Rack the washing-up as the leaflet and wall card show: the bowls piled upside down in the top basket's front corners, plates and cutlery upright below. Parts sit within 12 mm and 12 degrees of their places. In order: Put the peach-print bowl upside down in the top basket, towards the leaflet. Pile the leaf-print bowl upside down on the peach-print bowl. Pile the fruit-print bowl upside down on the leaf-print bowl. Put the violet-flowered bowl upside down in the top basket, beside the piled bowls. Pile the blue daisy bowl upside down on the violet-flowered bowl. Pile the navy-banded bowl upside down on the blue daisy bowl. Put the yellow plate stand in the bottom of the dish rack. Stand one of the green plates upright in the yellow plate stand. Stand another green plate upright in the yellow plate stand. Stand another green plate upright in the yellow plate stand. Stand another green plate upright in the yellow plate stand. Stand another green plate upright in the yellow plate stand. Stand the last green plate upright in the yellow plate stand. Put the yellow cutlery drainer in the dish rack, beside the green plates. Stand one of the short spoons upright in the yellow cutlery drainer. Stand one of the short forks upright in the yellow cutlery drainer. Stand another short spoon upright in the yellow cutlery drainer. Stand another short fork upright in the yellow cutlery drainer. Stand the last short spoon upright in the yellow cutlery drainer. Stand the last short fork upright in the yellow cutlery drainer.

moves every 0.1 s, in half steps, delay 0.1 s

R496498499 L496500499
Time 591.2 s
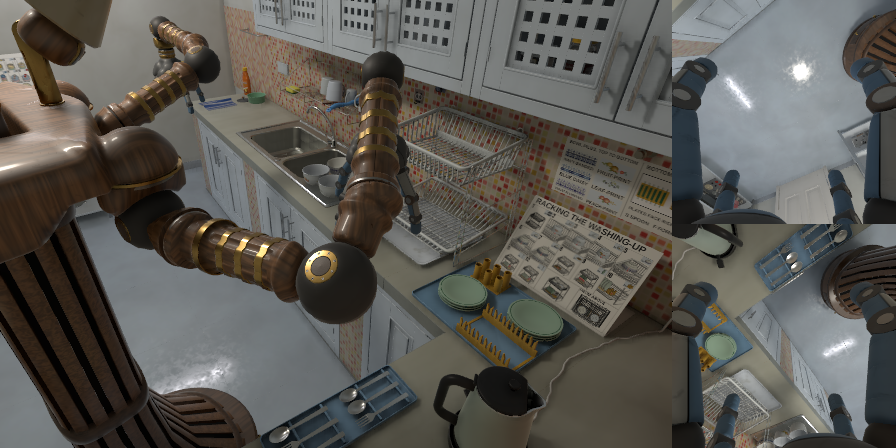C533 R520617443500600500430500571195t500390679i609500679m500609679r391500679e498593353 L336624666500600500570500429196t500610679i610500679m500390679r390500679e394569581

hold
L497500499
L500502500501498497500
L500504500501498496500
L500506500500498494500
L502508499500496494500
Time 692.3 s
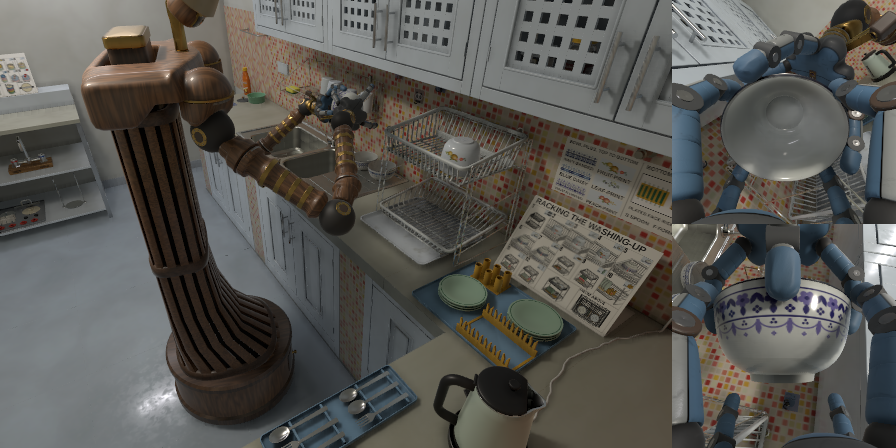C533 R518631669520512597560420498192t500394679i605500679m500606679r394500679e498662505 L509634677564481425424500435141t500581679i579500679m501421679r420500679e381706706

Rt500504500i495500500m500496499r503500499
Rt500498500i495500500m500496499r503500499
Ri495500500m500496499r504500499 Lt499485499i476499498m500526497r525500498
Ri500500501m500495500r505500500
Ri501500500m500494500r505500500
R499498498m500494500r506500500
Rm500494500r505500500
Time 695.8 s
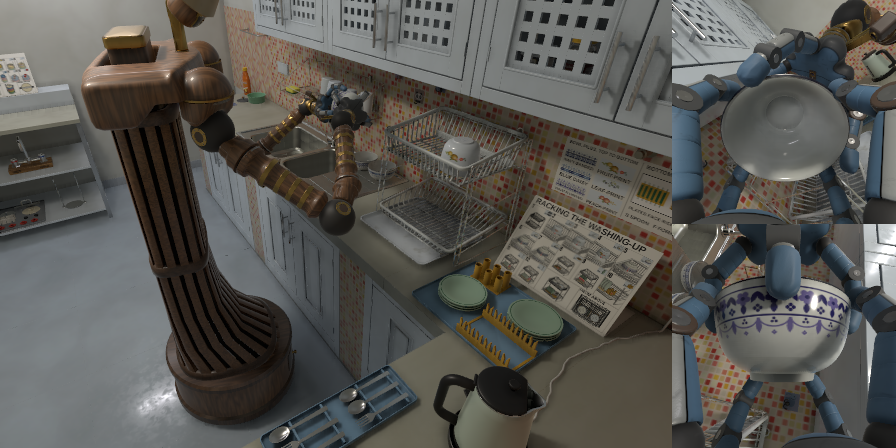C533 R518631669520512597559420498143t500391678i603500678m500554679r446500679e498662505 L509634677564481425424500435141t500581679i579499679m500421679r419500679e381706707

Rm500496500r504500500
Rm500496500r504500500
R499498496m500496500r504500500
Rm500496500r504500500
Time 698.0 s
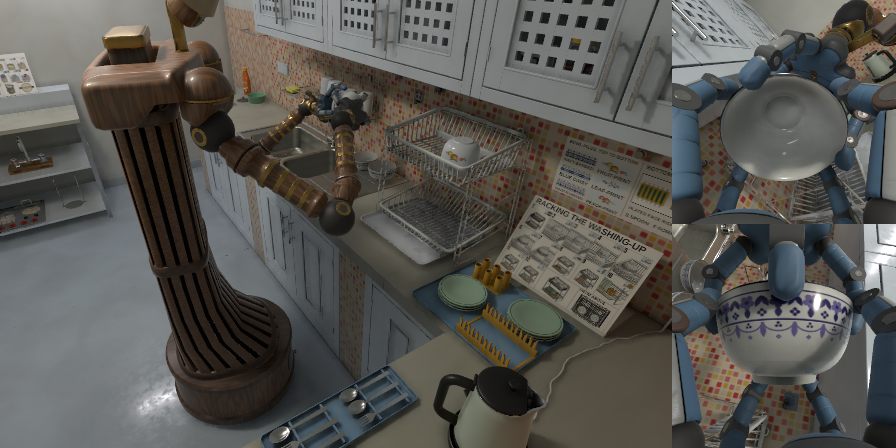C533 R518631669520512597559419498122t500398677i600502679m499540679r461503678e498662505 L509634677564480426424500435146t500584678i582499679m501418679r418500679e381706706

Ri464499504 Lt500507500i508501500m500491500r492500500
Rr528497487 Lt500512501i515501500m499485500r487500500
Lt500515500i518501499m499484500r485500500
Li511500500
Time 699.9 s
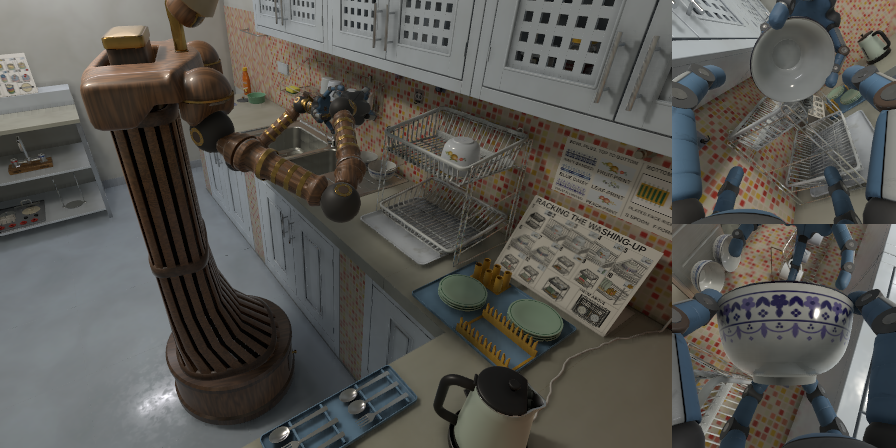C533 R524623649529530591544412515122t500399677i600503679m499541679r461503678e502627484 L507645691570496429429498430181t500600679i600500679m500400679r400500679e375704712

R532452452466506483500 L534550541520484527500
R525458453469506479500e492374479 L533550539522484526500t500501500i501500500m500499500r499500500
R522468454471506479500t499532503i466501503e486388486 L535552536523482528500
R518476455471506479500 L534552535523482528500
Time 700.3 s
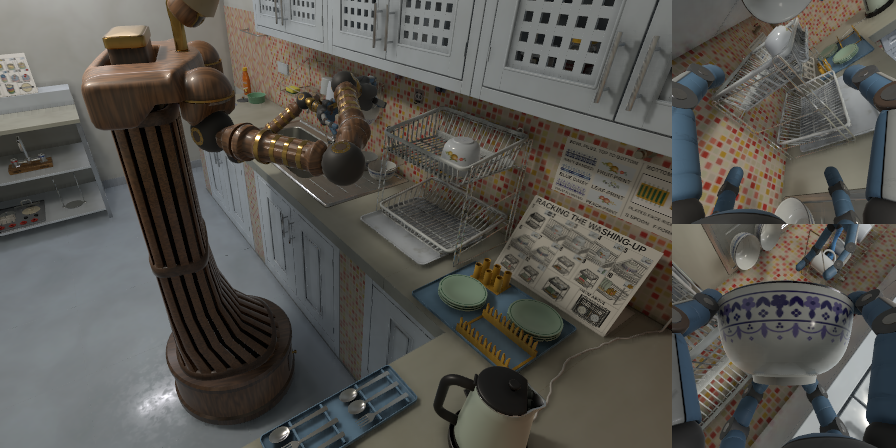C533 R532614638539546580531412536122t500399677i600503679m499541679r461503678e500599479 L516658701576522439439496421183t500601679i601500679m500399679r399500679e376696722

R517486458472506476500 L535550532522482526500e517458547
R513494459474504475500 L538548533520482527500t500501500i501500500m500499500r499500500e523454545
R508500459476504475500 L538552533520484527500e533454543
R506506457477504472500 L539552532522484526500
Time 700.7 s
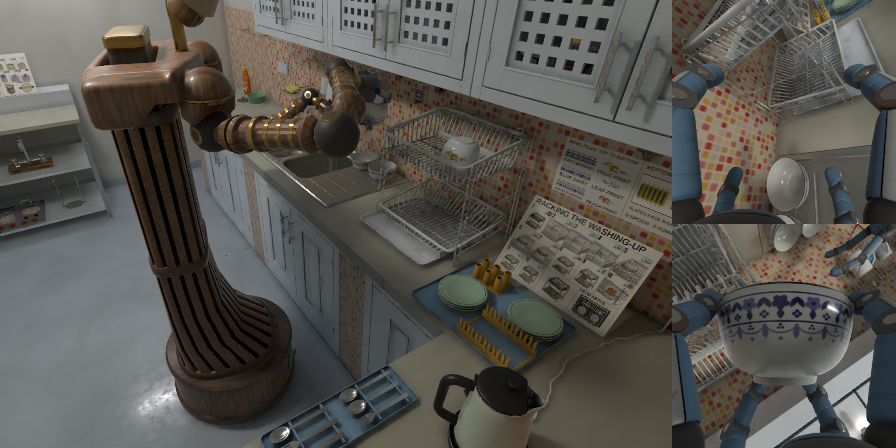C533 R536612628551553568517417553122t500400677i600504679m499541679r461504678e496584477 L524671709576546454450497414185t500602678i602500679m500398679r398500679e381687732

R504514458476504470500 L541552532522482526500
R501518457476504470500 L539554532522482526500i501500500m500499500r499500500
R501518457477504472500m505468485r529499486 L538554533522484526500
R500516460479504471500e491474499 L537554531523484528500e560450525
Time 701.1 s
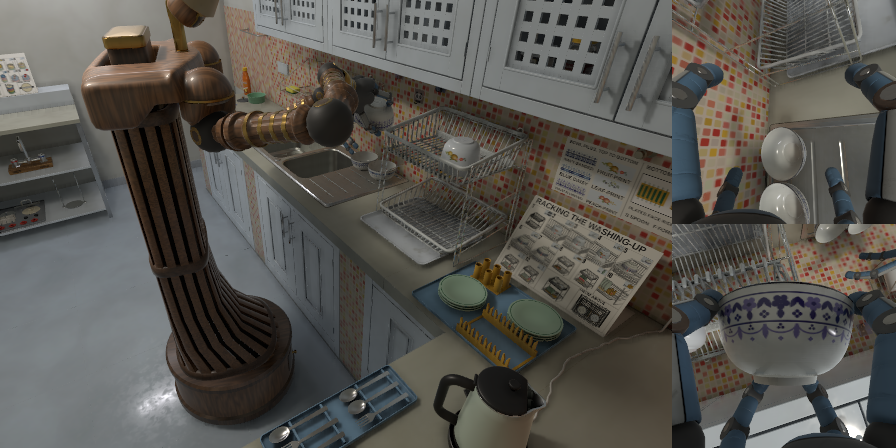C533 R538616619564551557500426567122t500400677i601504679m499541679r461504678e493578474 L534684718569567472461503408186t500603678i603500679m500397679r397500679e391679738

R500518460478504470500 L537552531523482528500e565448521
R499514468481504477500 L538554533522482526500t500501500e571452513
R499504485 L541556532522484526500
Ri466502504 L544556533522484526500
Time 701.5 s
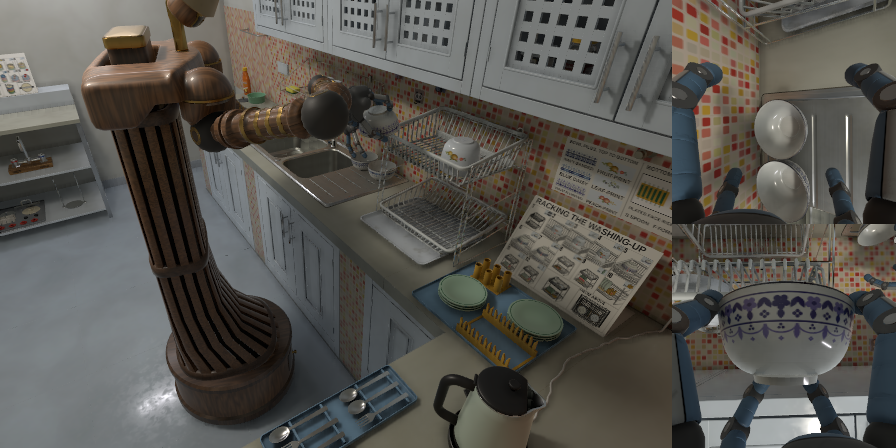C533 R539619611575545548489437577122t500400677i601504678m500542679r462504678e491574474 L542697727556583492471511405187t500603678i604500679m500397679r396500679e406668742

R497498499 L545556535522482526500
L543554536522482526500t500501500i501500500m500499500r499500500
L541554532522484526500e598450471
L532540523518488519500
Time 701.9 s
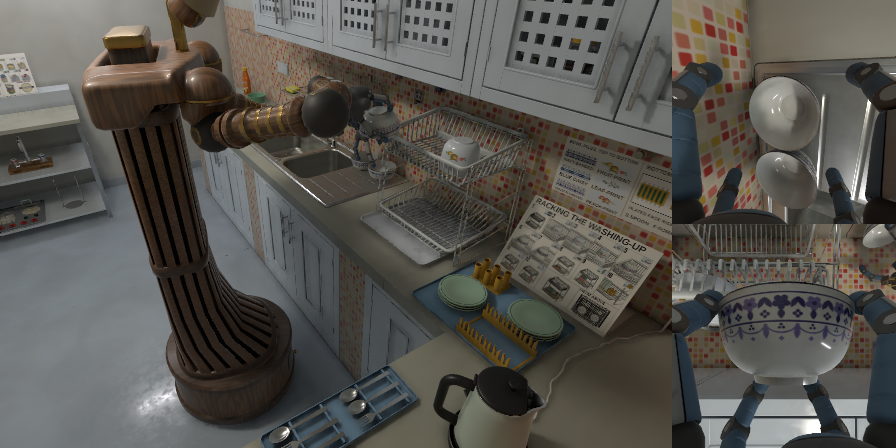C533 R539620611575546548489437577122t500401677i601504678m500542679r462505678e491574474 L552711736537592512480521404189t500604678i604500679m500396679r396500679e425658738

L513516508510494509500
L498502501
hold
hold
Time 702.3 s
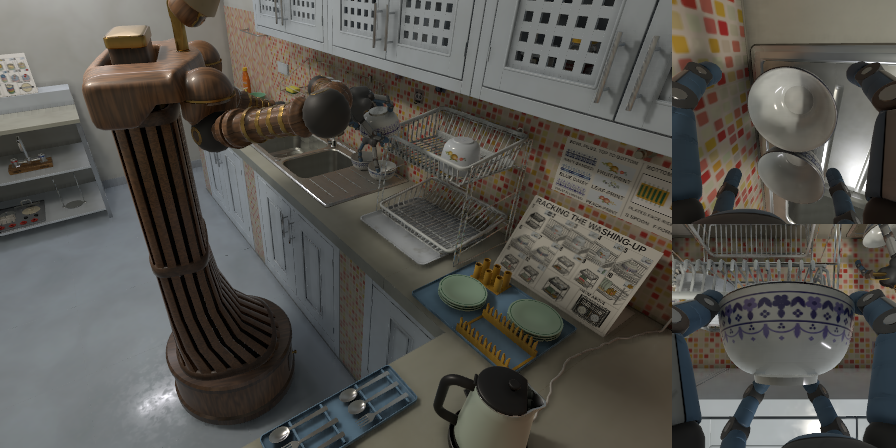C533 R539619611575546548489437577122t500401677i601504678m500542679r462505678e491574474 L555714739530593519482525405190t500605678i605500679m500395679r395500679e429656736

Ri466503504m504467484r528499487
hold
R500500500 L501500496
hold
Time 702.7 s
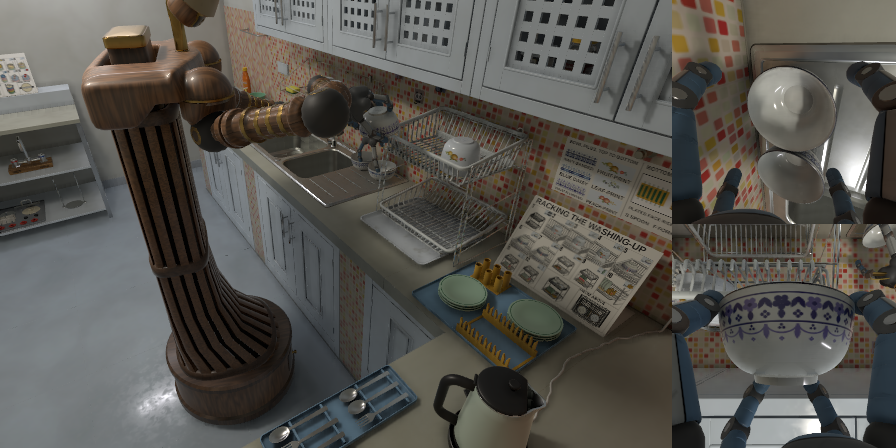C533 R539620611575546548489437577122t500401677i601505678m500542679r462505678e491574474 L555715738530593519482525405190t500605678i605500679m500395679r395500679e430656735

hold
hold
R533496520504500494500 L503516503498500501500t500498500i499500500m500502500r501500500
R573494542509500488500e538540535 L508536505497500503500t500494502i493500502m500508502r507500502
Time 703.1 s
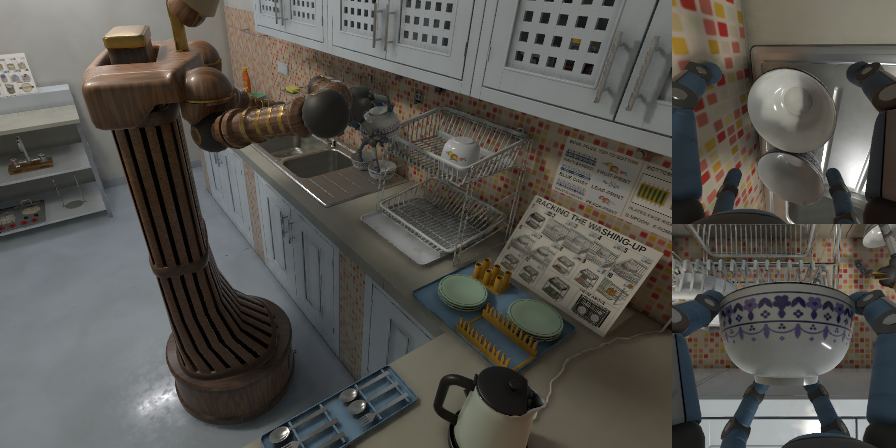C533 R540619612575545548489437577122t500401677i602505678m500542679r462505678e493576476 L555715738530593519482525405190t500605678i605500679m500395679r395500679e430656735

R587500551508500487500i466504504 L512546509496500506500t500497500i498500500m500503500r502500500
R582500551506500487500 L511542507496500506500t500496500i496500500m500505500r506500500
R575500547507500489500e538544546 L507538508498500505500i497500499m500503499r502500499
R570500545507500491500e535544543 L506536506498500505500t500495500i494500500m500506500r505500500
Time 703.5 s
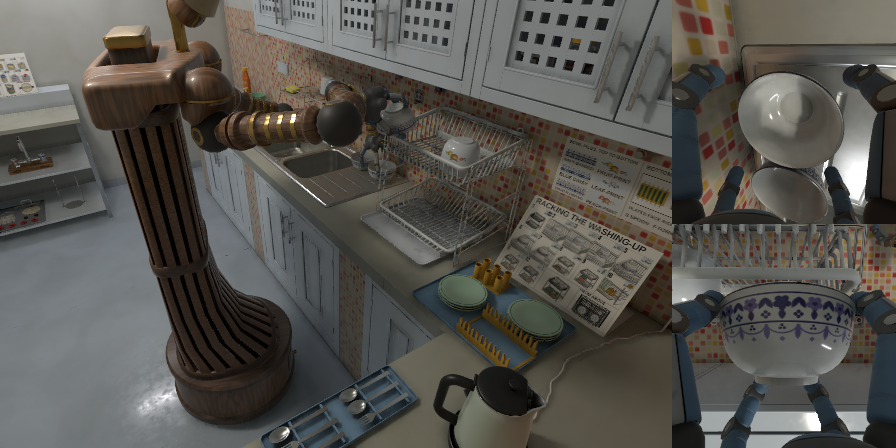C533 R560620623579536550483434573121t500401677i602505678m500542679r462505678e502585485 L558726740526595516481521404179t500600679i600500679m500401679r401500679e435657730

R566504542505500492500e532538546 L506536506497500503500t500491500i496500500r503500500
R564510541504500494500e529530549 L506532504497500503500t500497500i496500500m500505500r504500500
R561516539501500497500e527526550 L503520503t500499500i496500500m500505500r504500500
R556522537498500501500e524520549 Lt500499500i496500500
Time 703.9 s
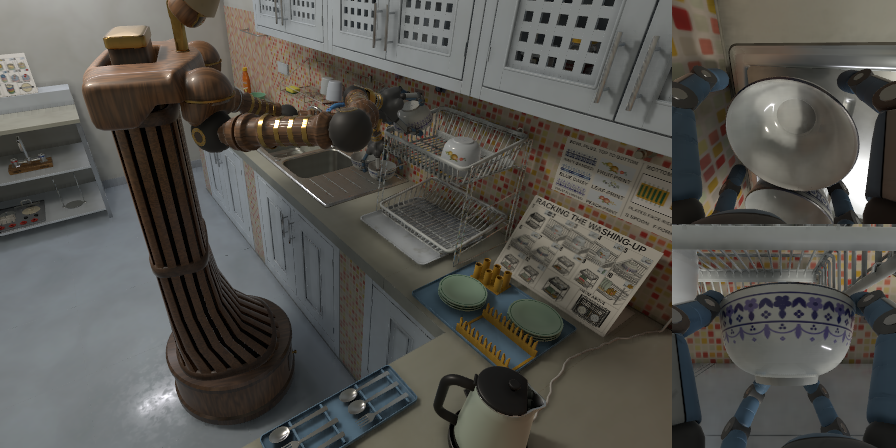C533 R575622633580530551480433571121t500401677i602505678m500542679r462505678e508591495 L560734741522597514480518404166t500593679i595500679m500407679r405500679e439657727

R546528532498500505500t499530503m505466483r528499486e521514546 L497496499i496500500m500505500r504500500
R537534525496500508500e518510543 L497496499500500500500t500497500i496500500m500505500r504500500
R530536519495500508500e514502539 Lt500497500i496500500m500505500
R524540515491500512500e512496538 Lt500497500i496500500m500505500r504500500
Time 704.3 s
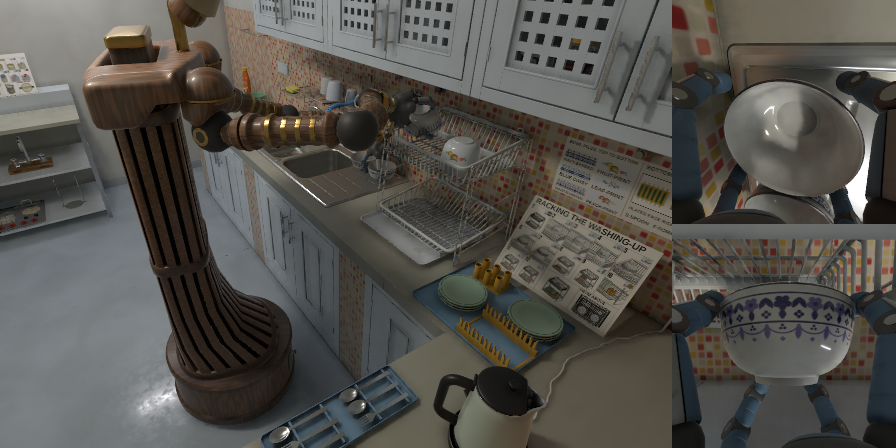C533 R586629640579535550483434573121t500402677i602505678m500543679r462506678e511593503 L560734741522597514480518404159t500591679i590500679m500413679r409500679e440657726

R516542509491500516500e509492531 Lt500497500i496500500m500505500r504500500
R509540507490500519500e508482533 Lt500497500i495500500m500505500r504500500
R501538502486500520500i466504503r527499487 Lt500497500i495500500m500505500r504500500
R493536498486500520500 Lt500496500i495500500m500505500r504500500
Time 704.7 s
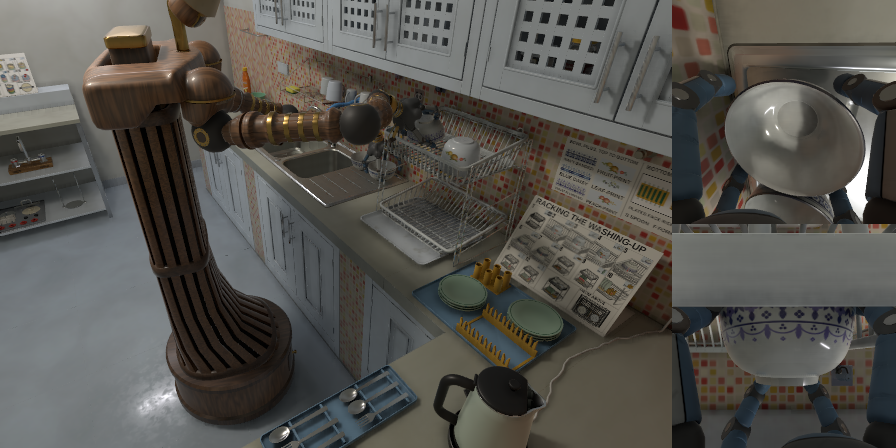C533 R590640642574548547491438578121t500402677i602505678m500543679r462506678e513589509 L560734741522597514480518404150t500587679i585500679m500418679r414500679e440657726

R490528495485500523500 Lt500496500i495500500m500505500r504500500
R489524493485500524500 Lt500496500i495500500m500505500r504500500
R487512494485500524500e500462534 Lt500496500i495500500m500505500r504500500
R486506490485500523500e499466532 Lt500496500i495500500m500501500r504500500
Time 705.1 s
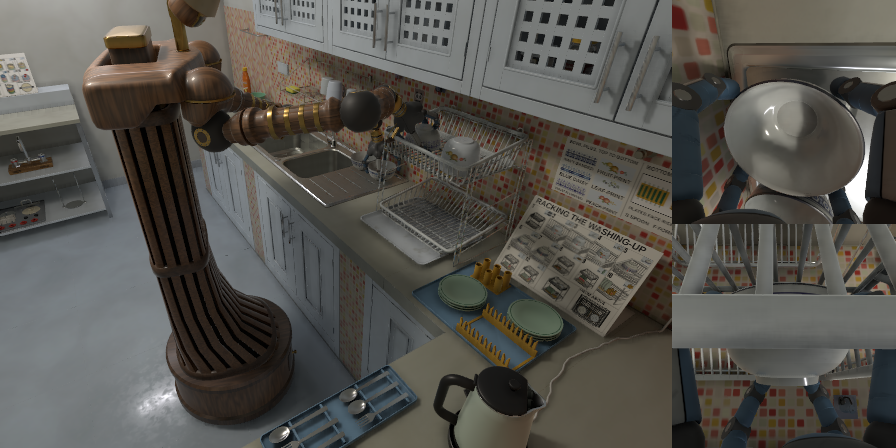C533 R588648641564565541501446584121t500402677i602506678m500543679r462506678e512581514 L560734741522597514480518404140t500583679i580500679m500423679r418500679e440657726

R489498493490500514500e501482525 Lt500496500i495500500m500499500r504500500
Lt500501500i495500500m500499500r499500500
L499496498i495500500
R499498496 Lt500495500i493500500m500508500r507501500
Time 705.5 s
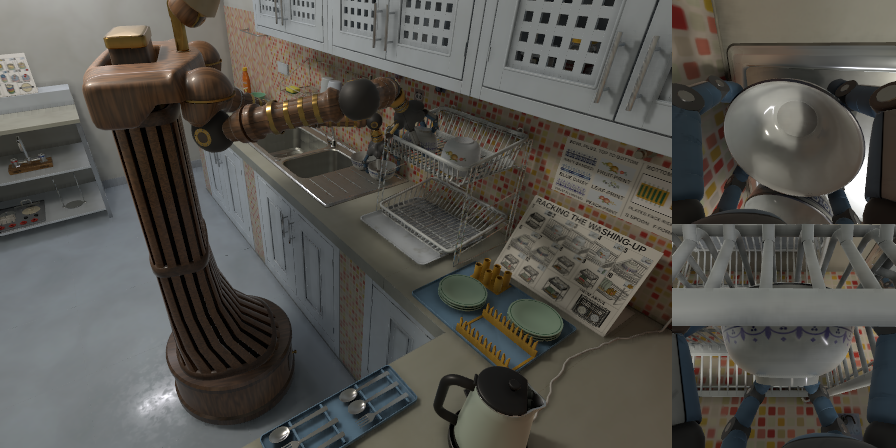C533 R586648640558573537505452587121t500402677i602506678m500543679r462506678e512578516 L560734741522597514480518404139t500581679i575500679m500422679r419500679e440657726

Lt500488500i485500499m500517499r518500499
Lt500481499i476500497m500526497r527500498
L496494499i476500497r527500498
R495494498
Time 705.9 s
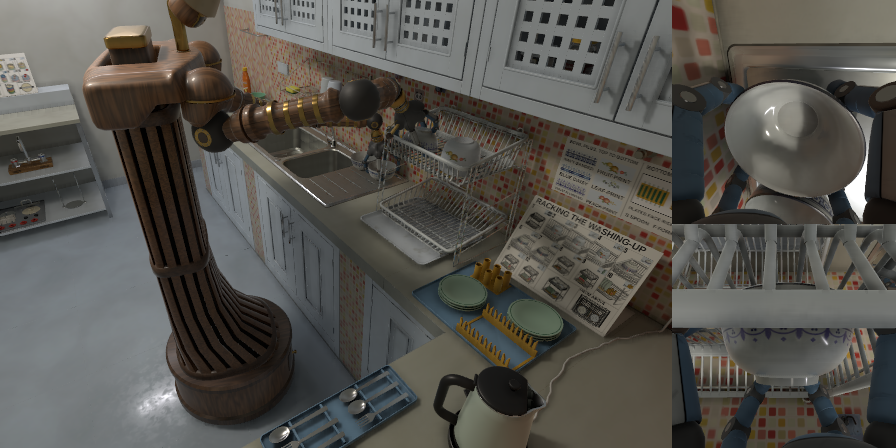C533 R586649640558573537505452587121t500402677i602506678m500543679r462506678e512578516 L560734741522597514480518404134t500579679i573500679m500425679r420500679e440657726

Lt500484499
Rt500528503m506464482r527500487 L497494497
hold
hold
Rt500514503i483502503m503481493r514500495 L488466496503500497500
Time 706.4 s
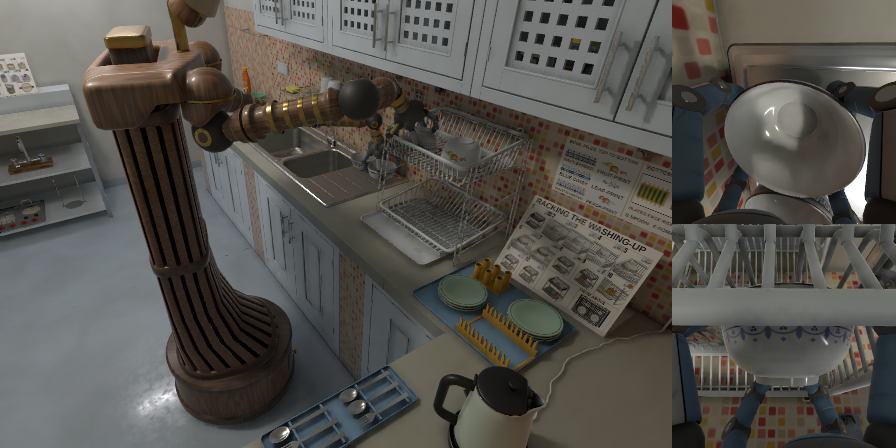C533 R586648640558573537505452587121t500402677i602506678m500543679r462506678e512578516 L560734741522597514480518404134t500578679i572500679m500425679r420499679e439657727

Rt500500499i500500501m500499500r500499500 L482436492504500494500e479490525
R493494498t500499500i501500500m500501500r499500500 L481424490504500492500e480486526
Rt500499500i501500500m500501500r499500500 L483426487504500492500e487486522
R496496499t500499500i501500500m500502499r498500499 L483430487504500492500e488488519
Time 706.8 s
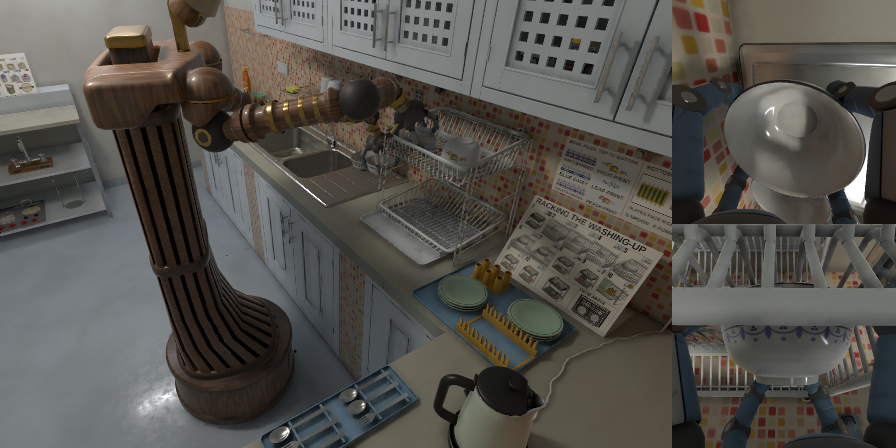C533 R586648640558573537505451587126t500400677i605506678m500545679r460506679e512578516 L557721740527595517481522404134t500578679i572500679m500425679r420499679e432656734

R496492499t500498500i501500501m500503500r498500499 L484432485501502491500e483494517
R489478493502500495500i506498501m500512500r487498500 L478434476495504487500e471504519
R483462487507498489500t500495501i505496501m500523500r476496501 L471438468491506482500e456516520
R478450487510498486500t500495502i503496501m500531500r467496501 L467442461485508478500e443530519
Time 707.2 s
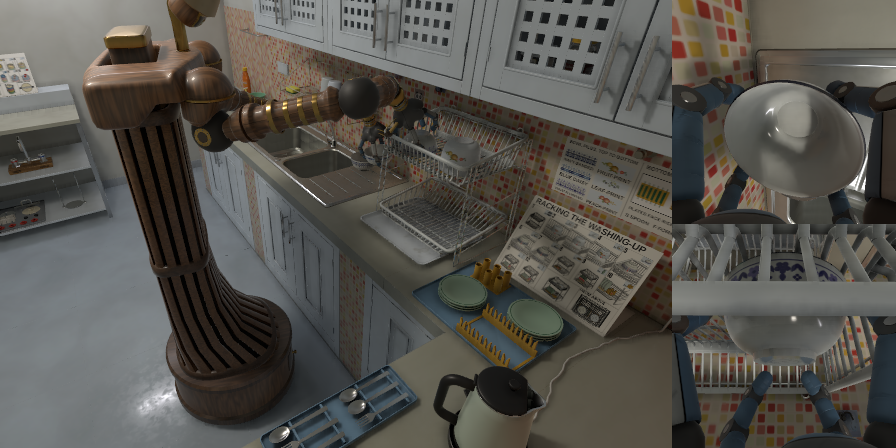C533 R585645640560570538504450587134t500397677i609505678m500551679r454505679e511576513 L554707736536592515482523404134t500578679i572500679m500425679r420499679e423657739

R478446487513500483500t500493502i499497501m500536500r464497500 L463446458482510473500e435542513
R477450485512500481500i499498500m500537499r463498499 L463448456479512471500e432548506
R475454479512500481500m500534499r464498499 L467444457479512471500e436548500
R468458476513500483500 L469444456481512471500e442548491
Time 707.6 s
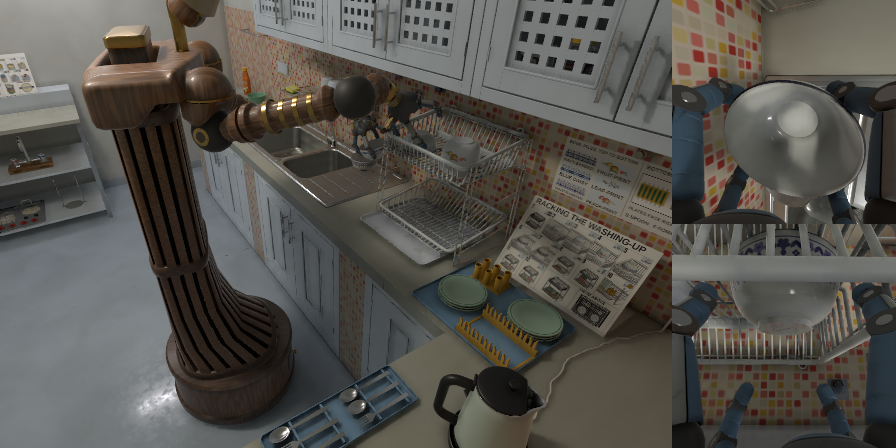C533 R580633637569558544496443582184t500390679i610501679m500593680r411501680e508575504 L547695726555583500478514403134t500578679i572500679m500425679r420499679e407668741

R457462471512500485500r485499499 L469448456481512471500e443550484
R448468468509500488500 L469448456479512471500e446550479
R440476464505500492500t500501500r498500500 L467448457479512471500e449552476
R436482464504500492500 L467446455480512469500e451552471
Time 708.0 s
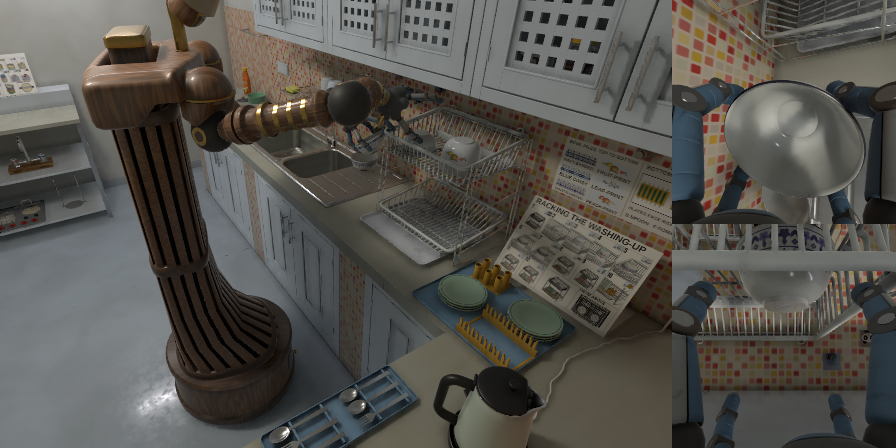C533 R570625631574547548490438578195t500389679i610501679m500610679r390500678e503575494 L540683716571568483472506404134t500578679i572500679m500425679r420499679e394679737

R435486462502500495500 L465444455480512469500e454550466
R434490458 L463444458481512471500e458548462
R432494452 L463446458481512471500e463548458
R432496454 L465448455481512471500e466548453
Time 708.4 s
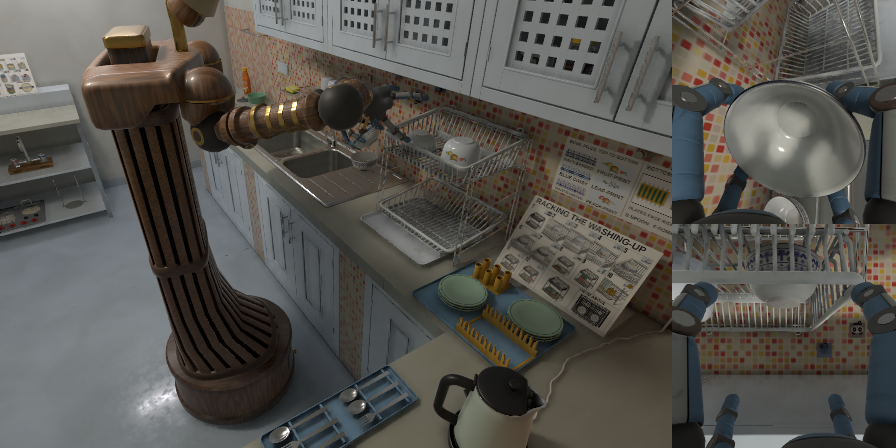C533 R556622622576544548488437576195t500391679i610501679m500610679r390500679e498574484 L533670706582547468464499407134t500578679i572500679m500425679r420499679e383691728

R435500456499500503500 L465448455481512471500e471546449
R436500457 L466450459478512470500e476546445
R439498461497500503500 L469452460478512470500e481544443
R461498474 L472450459481512471500e488538443
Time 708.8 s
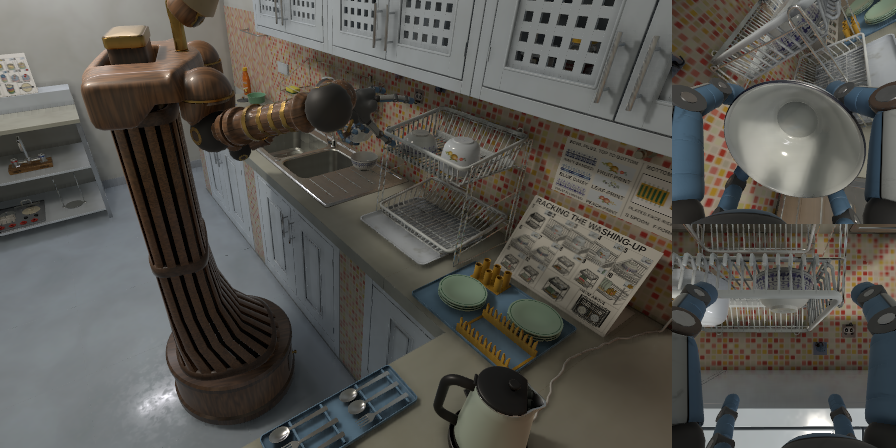C533 R541622613575545548488437577195t500391679i610501679m500610679r390500679e491571475 L526658696587521456456494410134t500578679i572499679m500425679r420499679e377701716

L472448457481512471500e494534443
L472450457481512471500e497536439
L471448455480512469500e500534436
L468446454480512469500e502530435
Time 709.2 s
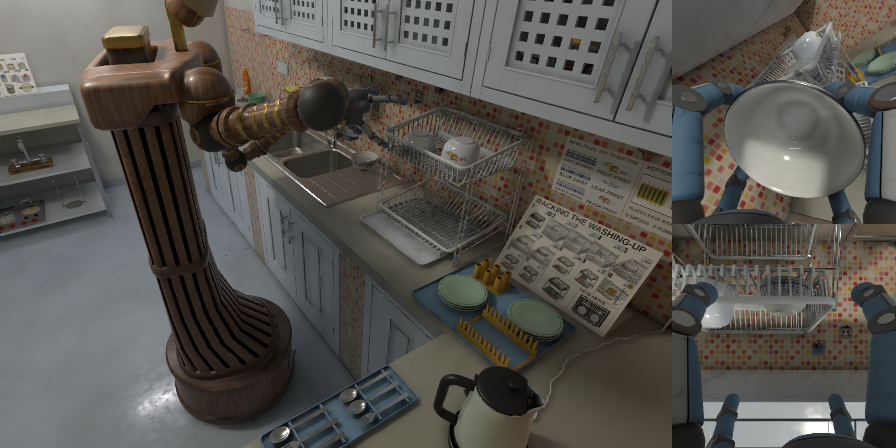C533 R539622611575546548489437577195t500391679i610501679m500610679r390500679e490570475 L520646687585495447447493416134t500578679i572499679m500425679r420499679e376709702

L467446455481512471500e507526436
L468448454481512471500e511524436
R496498499 L472454457481510471500e511520443
L482472475487506481500
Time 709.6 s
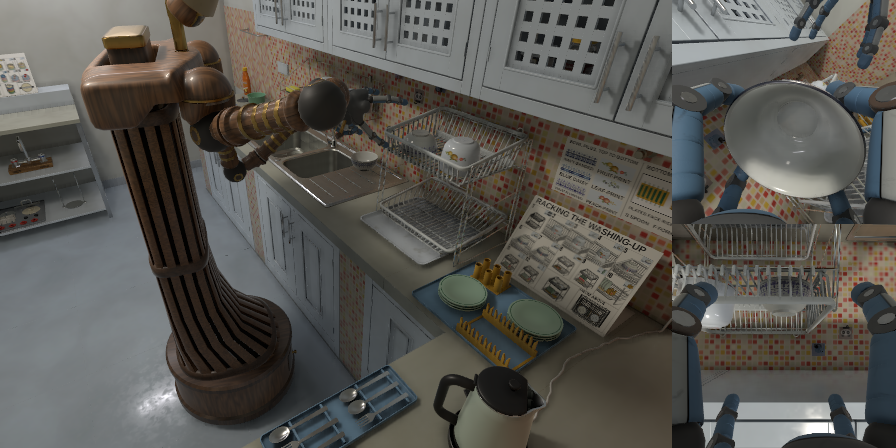C533 R538622610575546548489438577195t500391679i610501679m500610679r390500679e490570475 L513634676576469443438494422134t500578679i572499679m500425679r420499679e377714688

L493490492
hold
hold
hold
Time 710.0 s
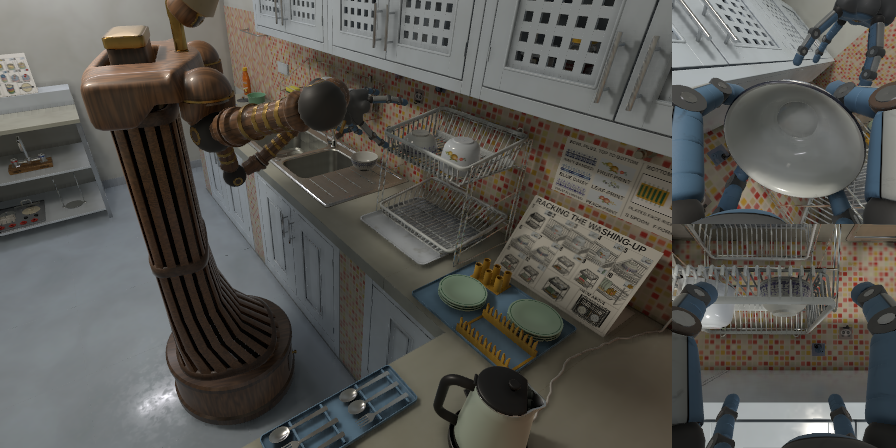C533 R538622610575546548489438577195t500391679i610501679m500610679r390500679e490570475 L511632675573463443437494423134t500578679i572499679m500425679r420499679e377715686

hold
hold
L497500499
hold
L497498499
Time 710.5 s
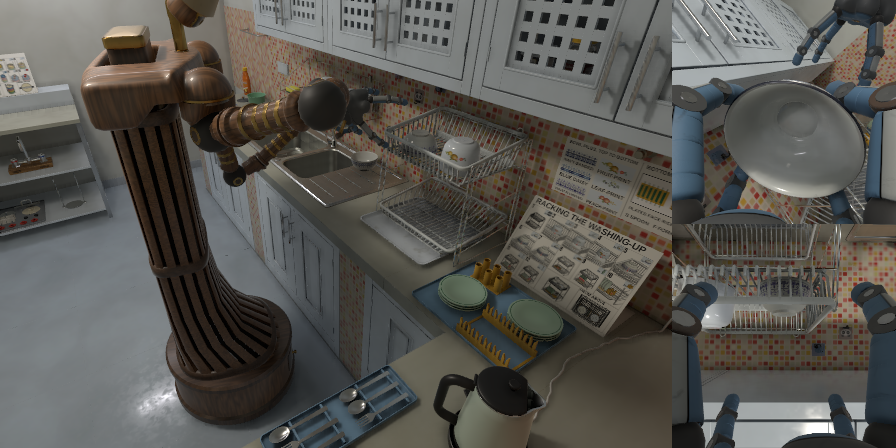C533 R538622610575546548489438577195t500391679i610501679m500610679r390500679e490570475 L511632674573463443437494423134t500578679i572499679m500425679r420499679e377715686

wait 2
R497496516510498511500
R495496532522494524500
R494496536525492527500
R494496536524490525500
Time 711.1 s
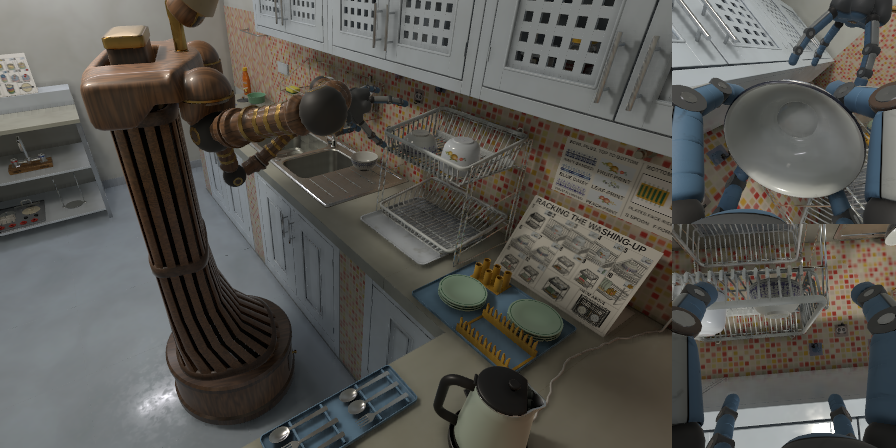C533 R538621615568549555495429570195t500391679i610501679m500610679r390500679e491576473 L511632674573463443437494423134t500578679i572499679m500425679r420499679e377715686

R490498536526490525500e510552492
R487500535526492525500e511552494
R484502533526492525500e511558496
R482502532526492525500e511562494
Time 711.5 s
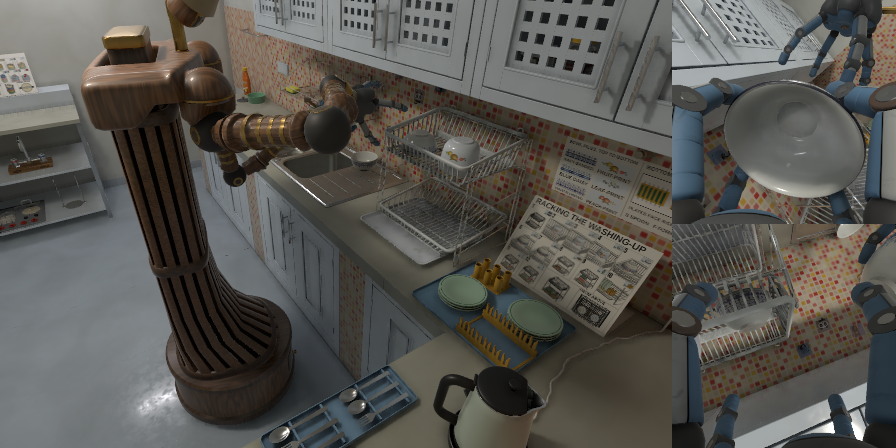C533 R536622624554549568507417555195t500391679i610501679m500610679r390500679e494587472 L511632674573463443437494423134t500578679i572499679m500425679r420499679e377715686

R481504528526492525500e508562497
R479504529526492525500
R477504530526494525500
R477506530525494523500
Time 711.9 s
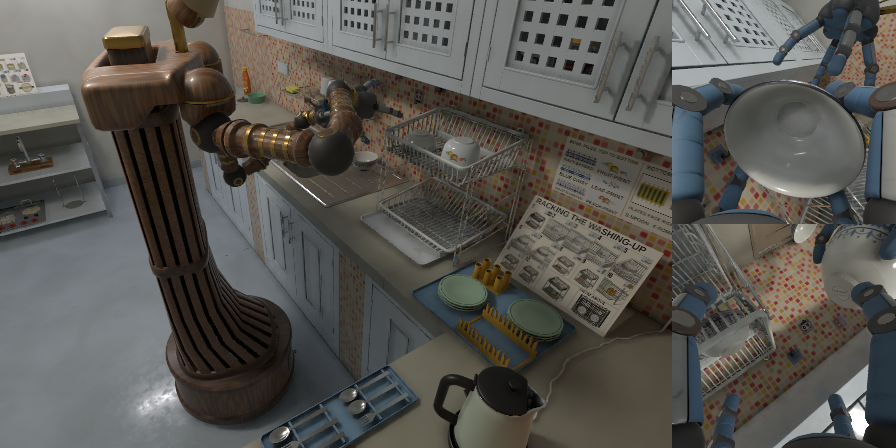C533 R531623631541544580521410539195t500391679i610501679m500610679r390500679e495602472 L511632674573463443437494423134t500578679i572499679m500425679r420499679e377715686

R474510527527494522500
R469512526528494524500
R464512524526494525500e496586508 Lm501525497r526499498
R463512522526494525500e491588512
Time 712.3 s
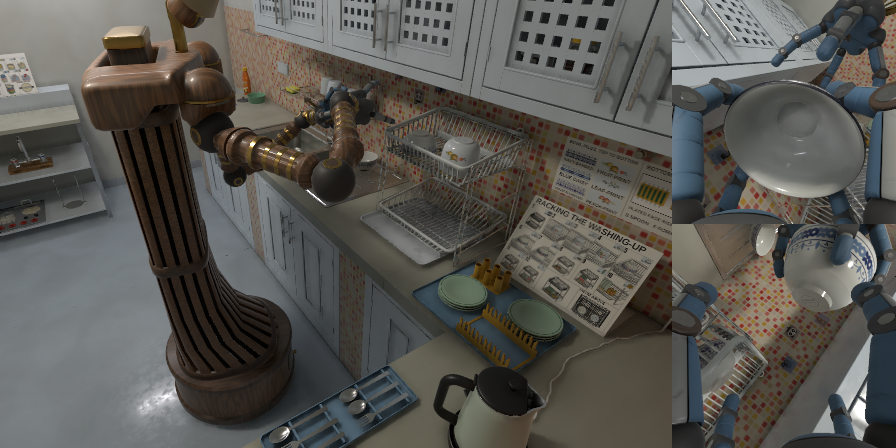C533 R525625637530534589537410521195t500391679i610501679m500610679r390500679e495622473 L511632674573463443437494423134t500578679i572499679m500425679r420499679e377715686

R463514522528496524500e486600514
R462516524528496524500e482608521
R461518523525496523500e476610522
R464516519525496521500e471600521
